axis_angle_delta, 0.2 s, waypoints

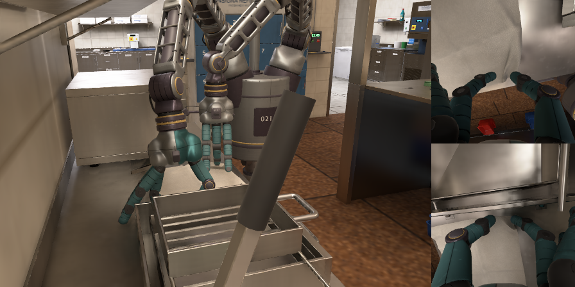R 785 -543 32, 22 6 -97, -12 -99 -9, 40, tips 0 -35 232, 37 163 207, 0 33 235, -37 164 206. L 462 -350 60, 1 0 -100, -96 27 -1, 37, tips 0 34 232, 37 -164 207, 0 -31 235, -37 -164 207. Camera 1651 -696 525, -91 26 -32, 28 96 -1

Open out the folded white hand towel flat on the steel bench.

right position: 0.0 0.0 -0.3; rotation: 0.98 0.02 0.18 0.3; gripper: 4.5; thumb: 0.0 -0.1 0.0; index: 0.0 0.0 0.0; middle: 0.0 0.6 0.2
left position: -0.2 0.1 -0.9; rotation: 0.03 0.04 1.00 0.8; gripper: 3.5; thumb: 0.0 0.0 0.0; index: 0.0 0.0 0.0; middle: 0.0 0.1 -0.1; ring: 0.0 0.0 0.0
